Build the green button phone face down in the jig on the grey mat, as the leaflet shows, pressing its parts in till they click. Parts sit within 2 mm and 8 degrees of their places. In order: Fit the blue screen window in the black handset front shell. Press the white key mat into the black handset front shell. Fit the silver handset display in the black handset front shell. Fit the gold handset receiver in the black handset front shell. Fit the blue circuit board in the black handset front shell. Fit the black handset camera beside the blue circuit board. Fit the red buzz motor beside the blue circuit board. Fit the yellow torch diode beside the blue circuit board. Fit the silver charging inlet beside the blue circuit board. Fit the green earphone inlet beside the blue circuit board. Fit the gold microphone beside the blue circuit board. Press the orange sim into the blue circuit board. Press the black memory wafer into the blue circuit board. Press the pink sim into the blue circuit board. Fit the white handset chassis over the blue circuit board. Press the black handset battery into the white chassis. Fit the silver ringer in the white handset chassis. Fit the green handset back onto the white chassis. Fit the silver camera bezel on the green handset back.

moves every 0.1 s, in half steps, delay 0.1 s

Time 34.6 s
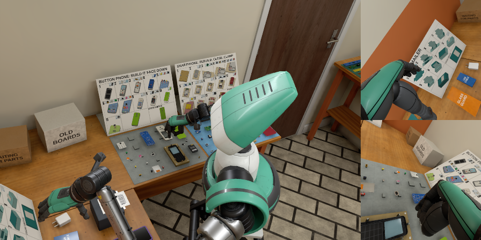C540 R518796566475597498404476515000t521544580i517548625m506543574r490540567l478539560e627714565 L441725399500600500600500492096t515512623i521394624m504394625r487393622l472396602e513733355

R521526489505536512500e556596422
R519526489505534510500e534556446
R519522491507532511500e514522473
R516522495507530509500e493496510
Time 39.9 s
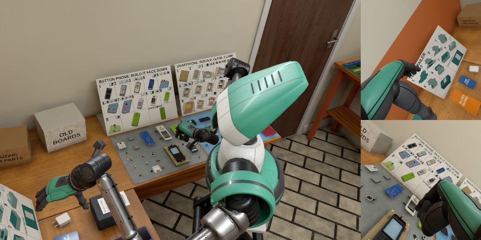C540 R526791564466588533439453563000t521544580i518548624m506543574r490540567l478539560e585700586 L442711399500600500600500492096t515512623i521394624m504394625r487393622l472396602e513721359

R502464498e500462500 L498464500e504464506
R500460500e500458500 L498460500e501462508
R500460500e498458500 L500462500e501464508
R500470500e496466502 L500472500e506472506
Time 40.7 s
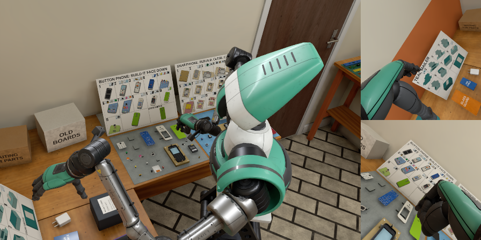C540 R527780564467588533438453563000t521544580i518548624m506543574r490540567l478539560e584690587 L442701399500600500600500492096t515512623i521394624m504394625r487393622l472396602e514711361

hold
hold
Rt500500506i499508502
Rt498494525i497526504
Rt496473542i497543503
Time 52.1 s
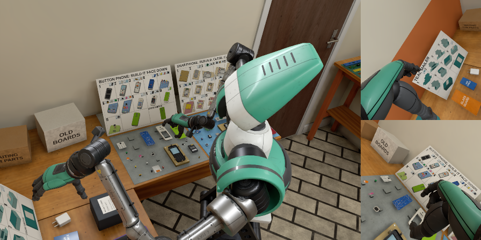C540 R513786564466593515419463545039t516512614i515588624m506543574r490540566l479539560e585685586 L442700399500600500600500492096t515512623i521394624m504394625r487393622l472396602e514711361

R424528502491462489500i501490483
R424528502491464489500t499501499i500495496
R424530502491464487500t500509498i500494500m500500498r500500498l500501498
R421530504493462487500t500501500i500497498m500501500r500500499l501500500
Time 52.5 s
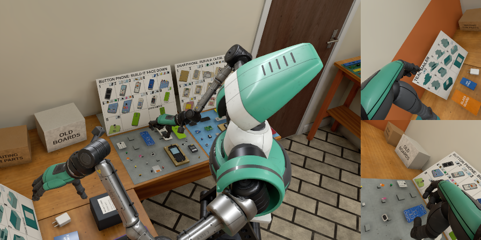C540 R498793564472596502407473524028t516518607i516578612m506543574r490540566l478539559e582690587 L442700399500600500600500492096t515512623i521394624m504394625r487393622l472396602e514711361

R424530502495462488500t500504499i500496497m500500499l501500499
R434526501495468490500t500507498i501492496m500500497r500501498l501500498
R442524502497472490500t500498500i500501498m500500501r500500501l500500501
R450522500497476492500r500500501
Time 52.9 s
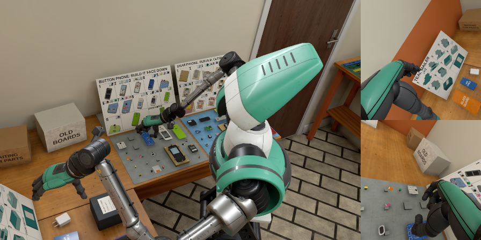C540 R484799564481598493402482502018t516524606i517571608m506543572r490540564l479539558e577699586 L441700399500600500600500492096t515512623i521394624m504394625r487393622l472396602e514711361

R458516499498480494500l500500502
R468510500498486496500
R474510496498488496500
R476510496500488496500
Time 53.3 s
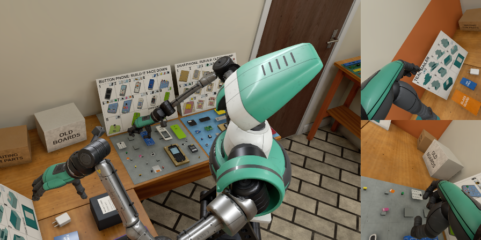C540 R477802563486598489402485490026t516518607i516576607m506544575r490540566l479539560e570703585 L442700399500600500600500492096t515512623i521394624m504394625r487393622l472396602e514711361

R474512494498488496500
R474512498498488496500
R461514507502484496500
R447520512503476492500e385472459
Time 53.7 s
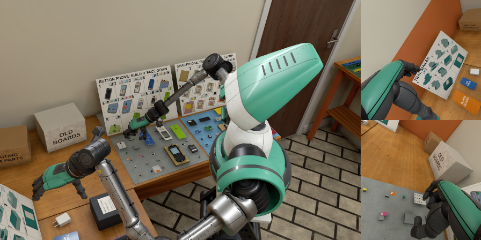C540 R471805563490599488403487481026t516518607i516576607m506544575r490540566l479539560e555698582 L442700399500600500600500492096t515512623i521394624m504394625r487393622l472396602e514711361

R437524507503470488500e384496447
R440528502503464484500e394522438
R450530500503466486500e416538438
R462526499503474488500e444546448
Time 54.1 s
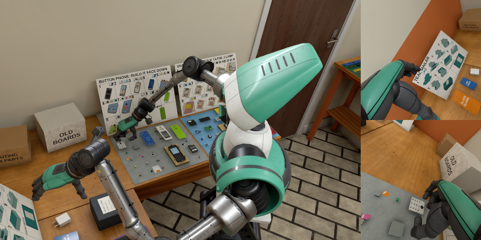C540 R459810564501599488409496458026t516518607i516576607m506544575r490540566l479539560e533701570 L441701399500600500600500492096t515512623i521394624m504394625r487393622l472396602e514711361

R478522498503482492500e471542464
hold
hold
hold
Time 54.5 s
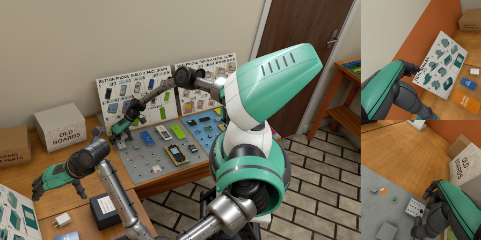C540 R457813564506599490413500451026t516518607i516576607m506544575r490540566l479539560e530707566 L442700399500600500600500492096t515512623i521394624m504394625r487393622l472396602e514711361

hold
hold
R500508500
R500514500
R500518498
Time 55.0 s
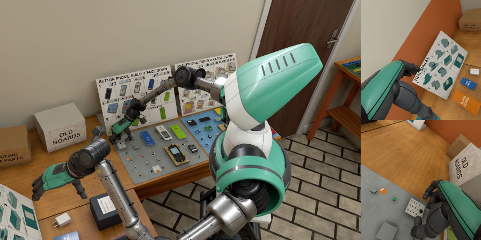C540 R457814564506599490413500451026t516518607i516576607m506544575r490540566l479539560e530707565 L441700399500600500600500492096t515512623i521394624m504394625r487393622l472396602e514711361

R500516498
R502512500e506518500
R502508500e508514503
hold
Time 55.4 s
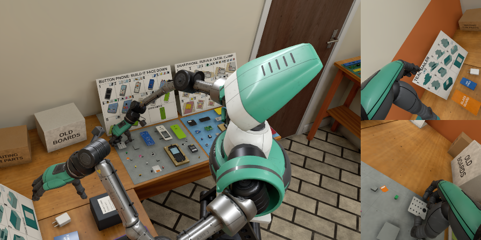C540 R457817563506599490413500451026t516518607i516576607m506544575r490540566l479539560e530711564 L441701399500600500600500492096t515512623i521394624m504394625r487393622l472396602e514711361

R500500500
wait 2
Rt500503500i500498500
Rt501505500i501495501
hold
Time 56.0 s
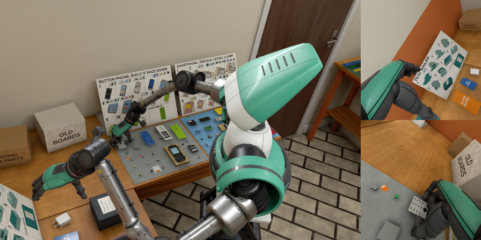C540 R457818563506599490413500451023t516520607i516574607m506544575r490540566l479539560e530712564 L441700399500600500600500492096t515512623i521394624m504394625r487393622l472396602e514711361

Ri500495500
Rt500501500i500495500
Rt499498499i500498499m500500499
Rt499500499i500497499m500500497r500500497l500500498
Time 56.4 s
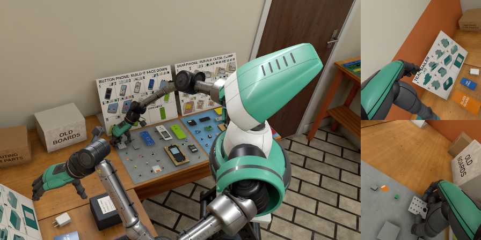C540 R457817563506599490413500451020t517521607i517570608m506544574r490540566l479539560e530711564 L442700399500600500600500492096t515512623i521394624m504394625r487393622l472396602e514711361

Rt500501499l501500497
Rt500504499i500497499m500500497r500500497
Rm500500497r500500497l501500497
Rt500503499m500500497r500500497
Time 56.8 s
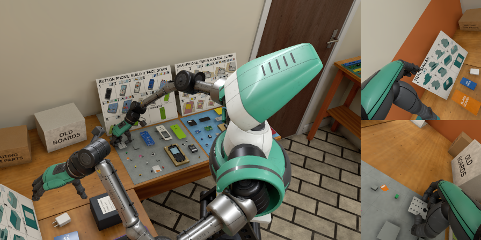C540 R457817563506599490413500451020t517522607i517570608m506544571r490540563l479539557e530711564 L442700399500600500600500492096t515512623i521394624m504394625r487393622l472396602e514711361

Ri501496499m500500497l500500498
R500498500m500500497r500501498l500501498
R500496500
R500494500e508500507
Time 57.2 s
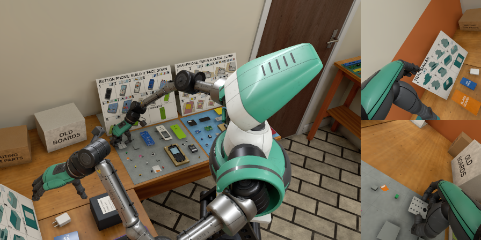C540 R457817563506599490413500451020t517522607i517570608m506544567r490541560l479540554e530711565 L441700399500600500600500492096t515512623i521394624m504394625r487393622l472396602e514711361

R500492500e509500509
R500490500e507496509
R500490500e506494506
R500490500e506494506
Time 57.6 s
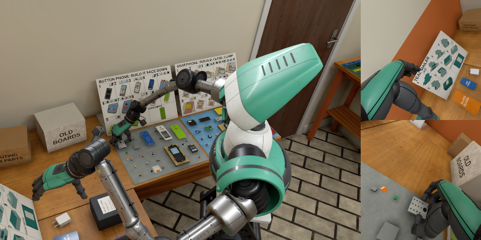C540 R457815564506599490413500451020t517522607i517570608m506544567r490541560l479540554e532711566 L442700399500600500600500492096t515512623i521394624m504394625r487393622l472396602e514711361

R500490498e506494506
R500492500e506496506
hold
hold
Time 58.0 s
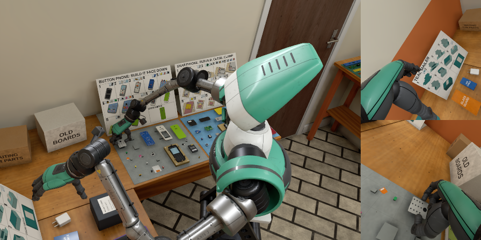C540 R457814564506599490413500451020t517522607i517570608m506544567r490541560l479540554e533710567 L442701399500600500600500492096t515512623i521394624m504394625r487393622l472396602e514711361

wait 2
R502498498
hold
R502496500e506500504
R504494500e509500509
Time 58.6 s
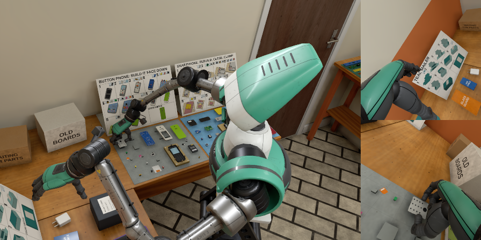C540 R457814563506599490413500451020t517522607i517570608m506544567r490541560l479540554e533709568 L442700399500600500600500492096t515512623i521394624m504394625r487393622l472396602e514711361

R504490498e513494511
R506486498e513490513
R506484498e513486513
R510484499e517488515
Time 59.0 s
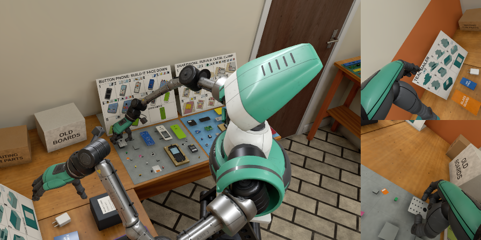C540 R458812563506599490413500451020t517522607i517570608m506544567r490541560l479540554e536708571 L441700399500600500600500492096t515512623i521394624m504394625r487393622l472396602e514711361

R512484499
R514482499
R520486495502500500500
R527490494502500502500
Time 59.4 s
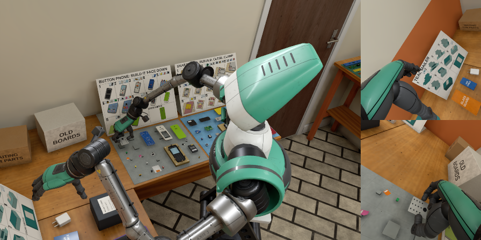C540 R461808563505599490413500451020t517522607i517570608m506544567r490541560l479540554e540704574 L442700399500600500600500492096t515512623i521394624m504394625r487393622l472396602e514711361

R531490494
R534492495
R539494493502500500500e537488521
R541496493e545494521
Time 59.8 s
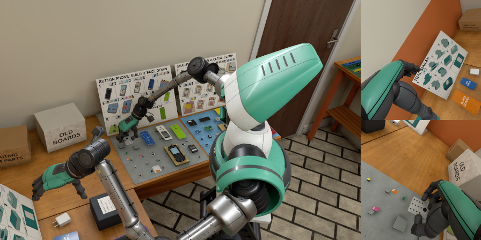C540 R467807562504600491413499451020t517522607i517570608m506544567r490541560l479540554e546701578 L442700399500600500600500492096t515512623i521394624m504394625r487393622l472396602e514711361

R543496491502500502500
R545496491
R549498492
R553498492502502500500e547492515
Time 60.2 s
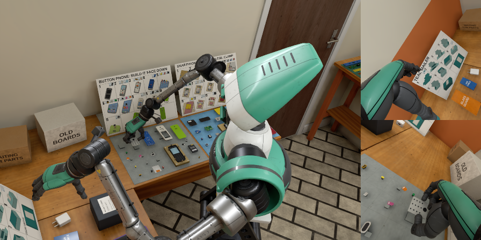C540 R475806560503600493413499451020t517522607i517570608m506544567r490541560l479540554e553700581 L442700399500600500600500492096t515512623i521394624m504394625r487393622l472396602e514711361

R553498490502502502500e553496516
R555498490e553496514
R557500488e551496512
R555496488502500502500e551494510
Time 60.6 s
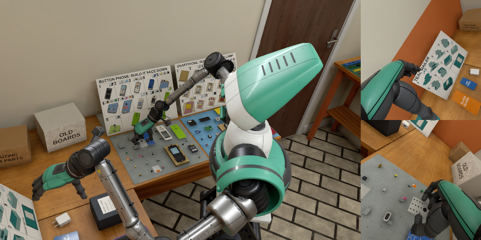C540 R486806559502600494412498452020t517522607i517570608m506544567r490541560l479540554e563699585 L442701399500600500600500492096t515512623i521394624m504394625r487393622l472396602e514711361

R553498490e550496506
R555500490502500500500e550496506
R555500490502500500500
R555500486502500502500
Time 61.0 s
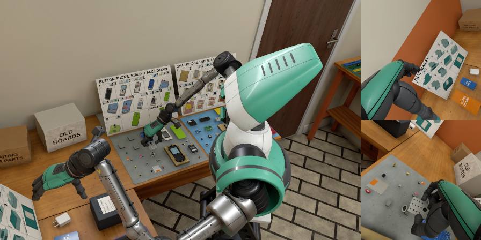C540 R498805556500600496412498452020t517522607i517570608m506544567r490541560l479540554e576697586 L442700399500600500600500492096t515512623i521394624m504394625r487393622l472396602e514711361

R553500488
R553500490
R551500490502500502500
R547500489e528488500
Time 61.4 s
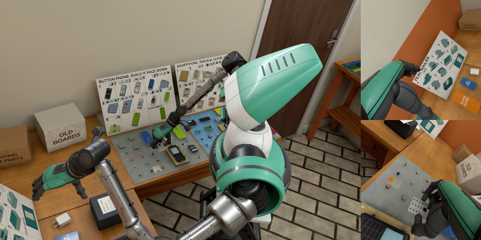C540 R509806555499600496412497452020t517522607i517570608m506544567r490541560l479540554e585696586 L442700399500600500600500492096t515512623i521394624m504394625r487393622l472396602e514711361

R545502491
R543502491
R539502493502500500500
R535502493502500502500
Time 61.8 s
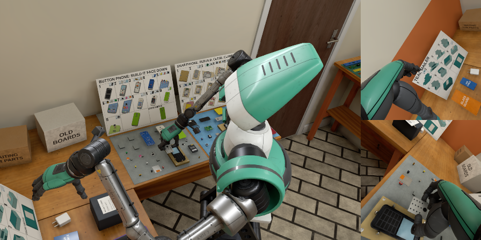C540 R518806553498600497412497452020t517522607i517570608m506544567r490541560l479540554e590693586 L442701399500600500600500492096t515512623i521394624m504394625r487393622l472396602e514711361

R533504492
R531504492502500500500e506488498 Le500502500
R529504494502500500500e502488500
R525506494e502492500
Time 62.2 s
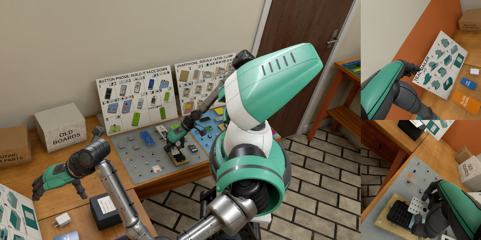C540 R525807551497600499412497452020t517522607i517570608m506544567r490541560l479540554e592691585 L442700399500600500600500492096t515512623i521394624m504394625r487393622l472396602e514711361

R518506497e504498500
R516508497500500502500e500500500
R514510497e496500502
R510510499e492502501
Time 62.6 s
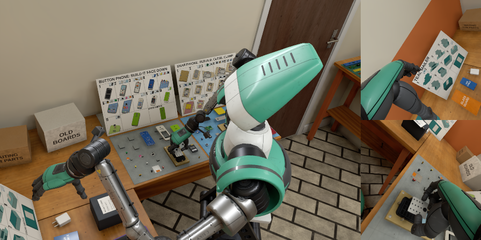C540 R529808551496600499412496453020t517522607i517570608m506544567r490541560l479540554e592691585 L442700399500600500600500492096t515512623i521394624m504394625r487393622l472396602e514711361

R508508499e490498501
R506506500502500500500e490500501 Le500498498
R504504500
R502504498
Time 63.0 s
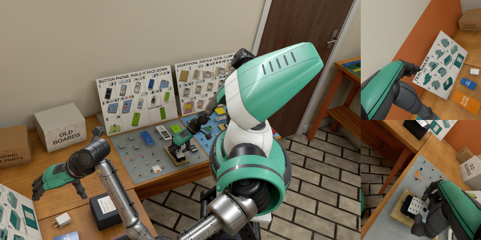C540 R530810551496600500412496453020t517522607i517570608m506544567r490541560l479540554e590691586 L442700399500600500600500492096t515512623i521394624m504394625r487393622l472396602e514711361

hold
hold
hold
R500500496494500498500
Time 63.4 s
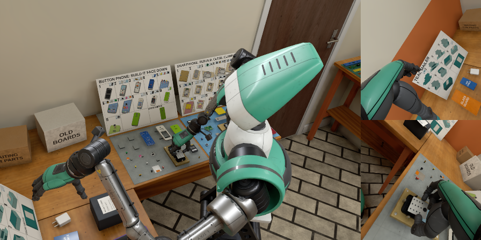C540 R530810550496600500412496452020t517522607i517570608m506544567r490541560l479540554e590691586 L442700399500600500600500492096t515512623i521394624m504394625r487393622l472396602e514711361

R498500496490498495500
R500504498
R500506500496500498500
R500506500
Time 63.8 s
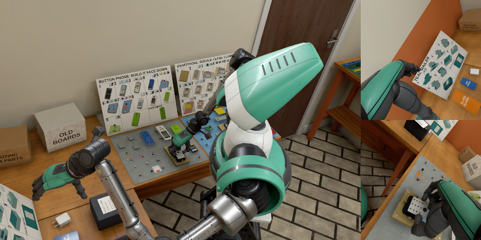C540 R530811550498600495412496452020t517522607i517570608m506544567r490541560l479540554e589692586 L442700399500600500600500492096t515512623i521394624m504394625r487393622l472396602e514711361

R500506500
R500506500
R500504500
hold
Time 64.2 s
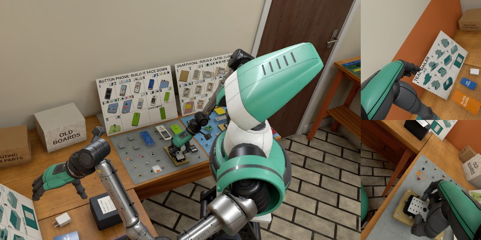C540 R530812550498600495412496452020t517522607i517570608m506544567r490541560l479540554e587692586 L442700399500600500600500492096t515512623i521394624m504394625r487393622l472396602e514711361

R500500500
hold
Rt501502499r500501499
hold
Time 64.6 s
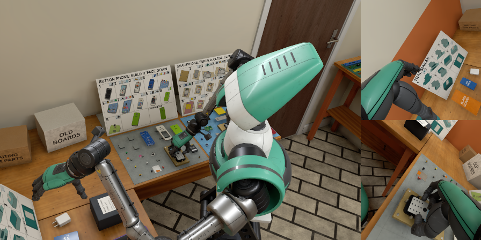C540 R530812550498600495412496452020t517522607i517570608m506544567r490541559l479540554e587692586 L442700399500600500600500492096t515512623i521394624m504394625r487393622l472396602e514711361

R500500500
R498502500
R498504500
R500506500
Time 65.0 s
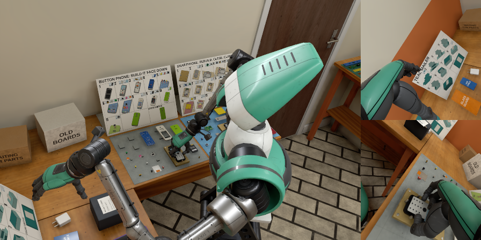C540 R530813550498600495412496452020t518522607i517570608m506544567r490542559l479540554e587693586 L442700399500600500600500492096t515512623i521394624m504394625r487393622l472396602e514711361

hold
hold
hold
Rt500501499i500498499
Rt500499500i500499500
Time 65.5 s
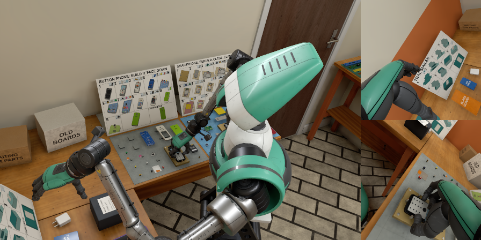C540 R530813550498600495412496452020t518522607i517570608m506544567r490542559l479540554e587693586 L442700399500600500600500492096t515512623i521394624m504394625r487393622l472396602e514711361

Ri500501500
Rt500498500i500502500
Rt499497500i499505500m500500501r500500501l500500501
Rt499497500i499505500m500500504r500500502l500499502
